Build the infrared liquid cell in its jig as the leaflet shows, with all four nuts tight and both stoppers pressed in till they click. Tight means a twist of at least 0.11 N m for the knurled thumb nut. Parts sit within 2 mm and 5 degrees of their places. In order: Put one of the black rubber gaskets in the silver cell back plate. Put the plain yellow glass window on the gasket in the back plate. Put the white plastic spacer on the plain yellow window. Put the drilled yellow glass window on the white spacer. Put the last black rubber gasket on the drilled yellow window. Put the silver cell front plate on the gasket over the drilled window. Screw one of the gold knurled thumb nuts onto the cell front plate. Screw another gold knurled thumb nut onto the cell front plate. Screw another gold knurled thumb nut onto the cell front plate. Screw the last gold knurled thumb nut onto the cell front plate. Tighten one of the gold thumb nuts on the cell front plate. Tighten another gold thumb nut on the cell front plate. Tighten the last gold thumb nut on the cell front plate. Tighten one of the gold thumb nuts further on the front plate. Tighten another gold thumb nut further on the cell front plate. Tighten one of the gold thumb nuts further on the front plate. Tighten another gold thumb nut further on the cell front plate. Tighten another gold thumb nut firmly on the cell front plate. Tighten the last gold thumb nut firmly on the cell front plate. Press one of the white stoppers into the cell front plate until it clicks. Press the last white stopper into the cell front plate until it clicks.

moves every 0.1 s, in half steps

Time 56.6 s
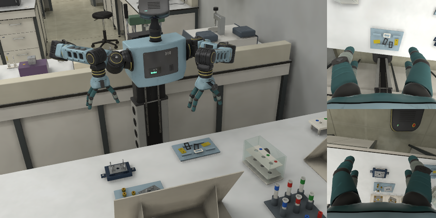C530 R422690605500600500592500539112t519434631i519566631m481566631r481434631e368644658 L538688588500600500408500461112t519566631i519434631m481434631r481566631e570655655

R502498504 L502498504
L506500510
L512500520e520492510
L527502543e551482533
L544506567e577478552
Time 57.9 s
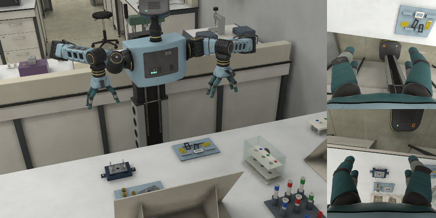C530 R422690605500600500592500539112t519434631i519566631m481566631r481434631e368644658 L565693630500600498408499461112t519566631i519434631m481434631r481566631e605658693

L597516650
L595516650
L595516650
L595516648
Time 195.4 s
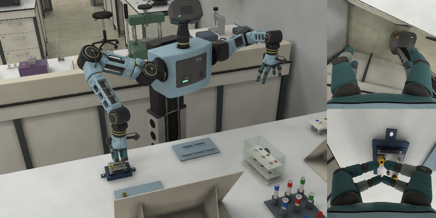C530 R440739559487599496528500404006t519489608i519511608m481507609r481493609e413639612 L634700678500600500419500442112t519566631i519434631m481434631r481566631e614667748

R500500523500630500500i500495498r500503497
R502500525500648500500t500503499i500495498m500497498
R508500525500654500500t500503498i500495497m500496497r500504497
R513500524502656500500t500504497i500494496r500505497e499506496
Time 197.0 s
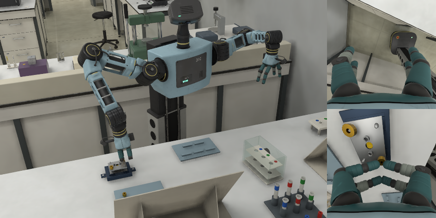C530 R450739560514599500496500600005t519490609i519511609m481506608r481494608e414637612 L634700678500600500419500442112t519566631i519434631m481434631r481566631e614667748

R494502476500656498500e519468490
R489502479500656498500e522466485
R484502482500656500500e527464482
R479500484500658500500e530464479
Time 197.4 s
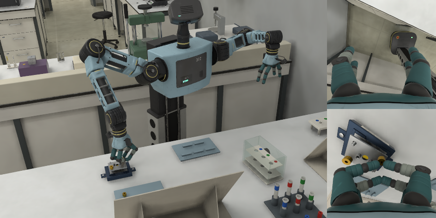C530 R448739557509599490573500569005t519490609i519511609m481506608r481494608e417632610 L634700678500600500419500442112t519566631i519434631m481434631r481566631e614667748

R476500490500658500500
R475500494500658498500
R473502499498658500500
R474502504498650500500t500504497i500494496m500496497r500504497
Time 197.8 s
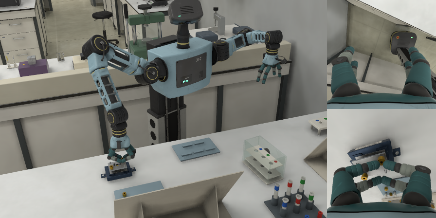C530 R444739555499599486599500489005t519490609i519511609m481506608r481494608e422626606 L634700678500600500419500442112t519566631i519434631m481434631r481566631e614667748

R480502505500614500500t500501499i500498499m500499499r500502499
R488500505500574500500t500499500i500501500m500501500r500499500e508496492
Rt500497500i500504500m500503500r500497500
Rt500495500i500506500m500505500r500495500
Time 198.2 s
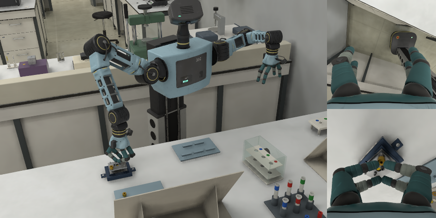C530 R442739556493599488586500450008t519488609i519512609m481508608r481492608e425624604 L634700678500600500419500442112t519566631i519434631m481434631r481566631e614667748

R498500501i500504500
Rt500498500m500506500r500494500
Rm500504501r500495501
Rm500503501
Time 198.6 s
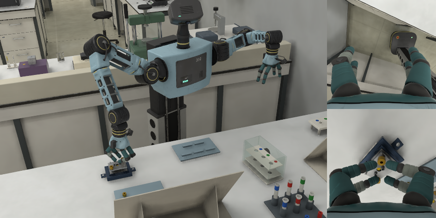C530 R442739556493599488586500449014t519485609i519515609m481514608r481487609e425625604 L634700678500600500419500442112t519566631i519434631m481434631r481566631e614667748

R500500500500492500500
R507500498500456500500
R513500497500412500500
R519500497500376500500m500501500
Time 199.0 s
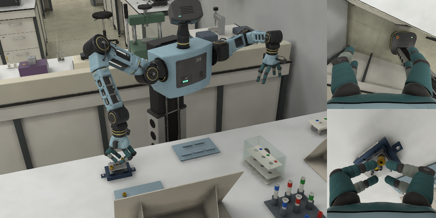C530 R443740555497599487597500474014t519485609i519515609m481514609r481486609e424625605 L634700678500600500419500442112t519566631i519434631m481434631r481566631e614667748

R520500501500358500500
R522500503498352500500
R523500508498350500500
R521500514498350500500
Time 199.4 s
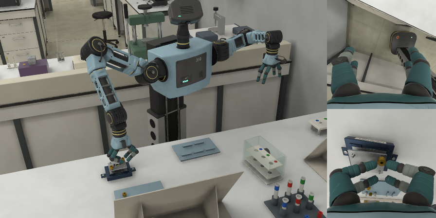C530 R447740556507599488586500551014t519485609i519515609m481515609r481485609e420629608 L634700678500600500419500442112t519566631i519434631m481434631r481566631e614667748

R518500517500350500500
R513500522500350500500
R511500523500350500500e473536516
R504500526500350500500
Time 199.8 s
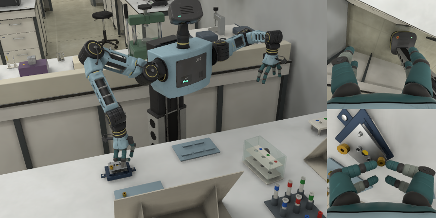C530 R449740559513599497521500598014t519485609i519515609m481515609r481485609e416634611 L634700678500600500419500442112t519566631i519434631m481434631r481566631e614667748

R500498525500350500500
R494500525500350500500
R492500523500350500500
R486500521500350500500e490520498
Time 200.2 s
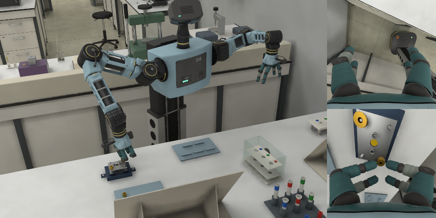C530 R449740563511599508443500582014t519485609i519515609m481515609r481485609e413638612 L634700678500600500419500442112t519566631i519434631m481434631r481566631e614667748

R483500518500350500500e492518498
R478498513500350500500e495516497
R475500508500350500500e497510495
R474498504500350500500e499506496
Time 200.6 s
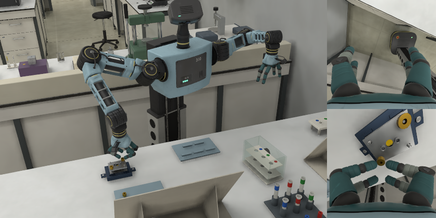C530 R445740565502599513401500514014t519485609i519515609m481515609r481485609e412640611 L634700678500600500419500442112t519566631i519434631m481434631r481566631e614667748

R475500500502350500500e499504496
R477500494502350500500e499504496
R478500490502352500500e499504498
R481500485500352500500
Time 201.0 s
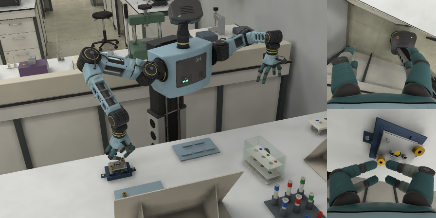C530 R441740564491599511422500437014t519485609i519515609m481515609r481485609e412641611 L634700678500600500419500442112t519566631i519434631m481434631r481566631e614667748

R484500482500350500500
R489498479500350500500
R493498478500350502500t500505500i500495500m500495500r500505500
R498498477500350502500
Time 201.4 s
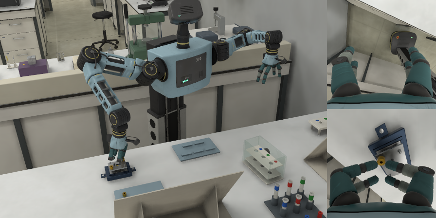C530 R439740561486599501493500400010t519487609i519513609m481513609r481487609e412640611 L634700678500600500419500442112t519566631i519434631m481434631r481566631e614667748

R502500478500358500500r500505500e499496510
R502500484500392500500t500499500i500501500m500495500r500505500
R502500490500432500500i500501500m500495500r500505500
R501500496500464500500m500495500r500505500
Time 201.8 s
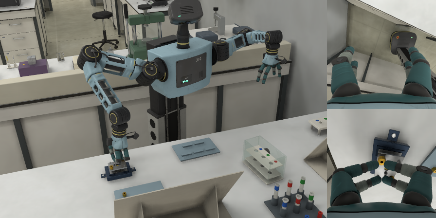C530 R440739558488599493548500412008t519488609i519512608m481508609r481493609e412639612 L634700678500600500419500442112t519566631i519434631m481434631r481566631e614667748

R500500498500490500500t500500501m500499500r500500499
R498500508500538500500t500503499i500497499m500498498r500502498
R496500516500590500500t500505497i500493496m500495495r500505495
R497500522500630500500e498508493
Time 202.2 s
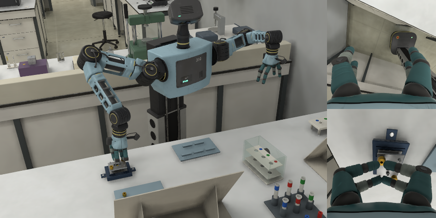C530 R440739559487599496527500404005t519490608i519511608m481506608r481494608e413639612 L634700678500600500419500442112t519566631i519434631m481434631r481566631e614667748

R498500526500648500500t500502499i500495498m500497498r500504498e498510493
R502500525500654500500t500503498i500495497m500496497r500504497e498510493
R508500525500656500500i500494497r500505497e497506495
R513500522500656500500t500504497i500494496m500495496e499506496
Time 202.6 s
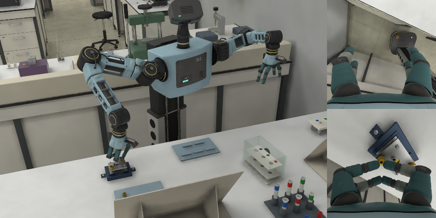C530 R440739563489599507446500416005t519489608i519511608m481506608r481495608e412641611 L634700678500600500419500442112t519566631i519434631m481434631r481566631e614667748

R518500519500658500500i500493496m500494496r500506496e498506500
R521500516500658500500t500505497i500493495
R522500510500658500500
R524500504500658500500
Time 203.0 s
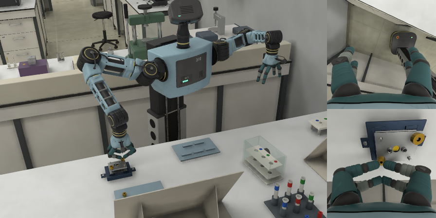C530 R444739565498599513401500486005t519489608i519510608m481506607r481495608e412641611 L634700678500600500419500442112t519566631i519434631m481434631r481566631e614667748

R525500498502656500500
R522500493500658500500
R521502489500658498500e502492507
R517502484500658500500e502490507
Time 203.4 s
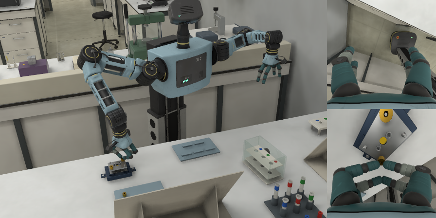C530 R448740564509599510425500566005t519489608i519510608m481506607r481495608e413639611 L634700678500600500419500442112t519566631i519434631m481434631r481566631e614667748

R513500481500658498500e505488505
R508502477500656498500e508482502
R502502476500656498500e513476499
R496502474500658500500e516472496
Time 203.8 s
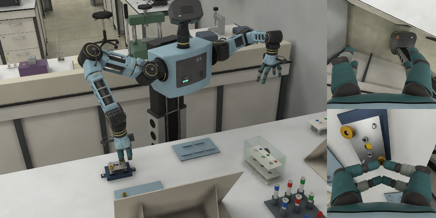C530 R450740560514599500501500600005t519489608i519511608m481506607r481495608e414637612 L634700678500600500419500442112t519566631i519434631m481434631r481566631e614667748

R492502475500658500500e519470490
R485502478500658500500e522466487
R482500481498658500500e525464482
R477500486498656500500
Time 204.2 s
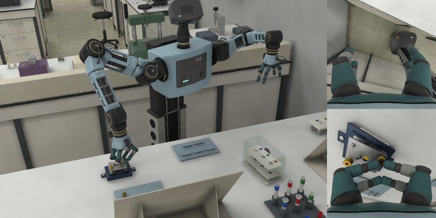C530 R448740556508599489577500564005t519490608i519511608m481506607r481495608e417632610 L634700678500600500419500442112t519566631i519434631m481434631r481566631e614667748

R475500492498656500500
R472502497498656500500
R473502501498650500500t500504498i500494496m500496497r500505497
R479502503500616500500t500501499i500498499m500498499r500502499
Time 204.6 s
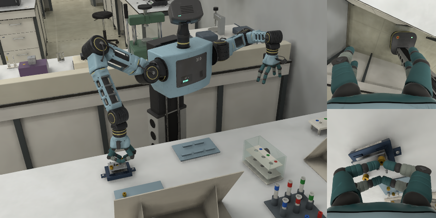C530 R444740555498599486599500485005t519490608i519511608m481506608r481495608e422627606 L634700678500600500419500442112t519566631i519434631m481434631r481566631e614667748

R486502505500574500500t500499500i500501500m500501500r500499500
R493502502500536500500t500496500i500503500m500503500r500497500
Rt500495500i500505500m500504499r500496499
R498500501t500496500
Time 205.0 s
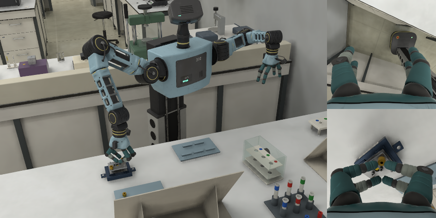C530 R443740555495599487593500463012t519486608i519514608m481509608r481492608e423626605 L634700678500600500419500442112t519566631i519434631m481434631r481566631e614667748

Rt500499500
Ri500500501m500504501r500495501
Rt500500501m500504502
R500498500498492500500r500495502
R507498498498452500500r500497501
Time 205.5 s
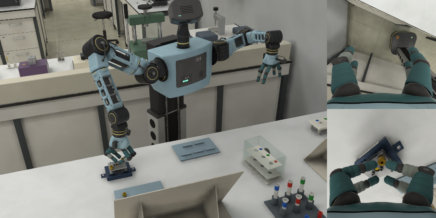C530 R443740555495599487593500464013t519485609i519515609m481513609r481487608e423626605 L634700678500600500419500442112t519566631i519434631m481434631r481566631e614667748

R515498498500406500500m500502500
R522500502500370500500m500501500e478520523
R524500504500352500500e471528526
R522500510500346500500e468534527
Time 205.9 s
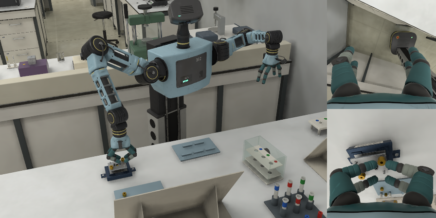C530 R446740555503599486598500521013t519485609i519515609m481515609r481485609e420628608 L634700678500600500419500442112t519566631i519434631m481434631r481566631e614667748

R521498514500344500500e469534525
R518500517500342500500e470536521
R515500520500342500500
R511500523500342500500
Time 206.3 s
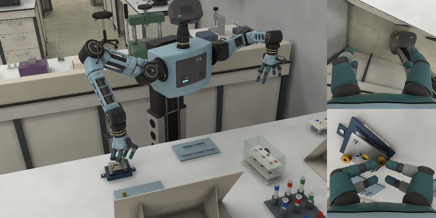C530 R449740558512599493548500588013t519485609i519515609m481515609r481485609e416634611 L634700678500600500419500442112t519566631i519434631m481434631r481566631e614667748

R506500526500342500500
R499500527500342500500
R494500525500342498500e487526503
R488498524500342498500e489524501
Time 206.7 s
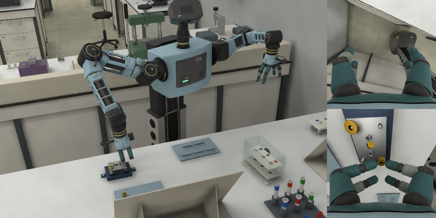C530 R449740562513599504465500594013t519485609i519515609m481515609r481485609e413638612 L634700678500600500419500442112t519566631i519434631m481434631r481566631e614667748

R484500523500342500500e490522499
R479500517500342500500
R476500513500344500500
R474500506500344500500
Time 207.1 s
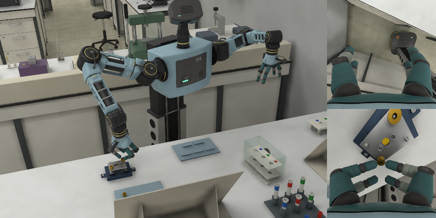C530 R446740565505599513406500534013t519485609i519514609m481515609r481485609e412640611 L634700678500600500419500442112t519566631i519434631m481434631r481566631e614667748

R475500502500344500500
R476500496500342500500e499504498
R475498492500342500500e500502500
R479498486500344500500e500502502
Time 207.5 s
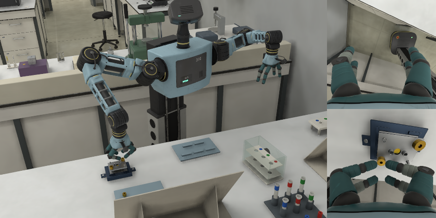C530 R442740565494599512413500451013t519485609i519514609m481515609r481485609e412641611 L634700678500600500419500442112t519566631i519434631m481434631r481566631e614667748

R482498483500344502500e499498504
R489500479500344502500e499498504
R492500475500342502500t500505500i500495500m500495500r500505500
R498500475500342500500
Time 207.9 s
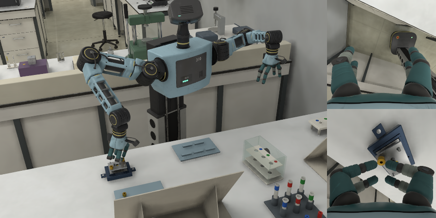C530 R439740561487599502480500402012t519486609i519514609m481514609r481486609e412641611 L634700678500600500419500442112t519566631i519434631m481434631r481566631e614667748

R502500476500350500500t500505500i500495500r500505500
R502500482500386500500t500500499i500500499m500495500r500505500
R501502490500428500500t500499500i500501500m500495500r500505500
R500502494500464500500m500495500r500505500
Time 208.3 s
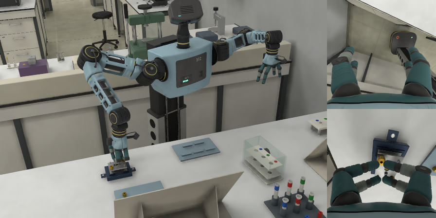C530 R440740558488599494547500412007t519488609i519511609m481508609r481492609e412639612 L634700678500600500419500442112t519566631i519434631m481434631r481566631e614667748

R500500500498490500500t500501500i500499500m500500499r500501500
R498500508500538500500t500504498i500495498m500498497r500503497e495506503
R496500517500590500500i500494497m500496496r500504496
R495500521500630500500i500495497m500497497r500503497
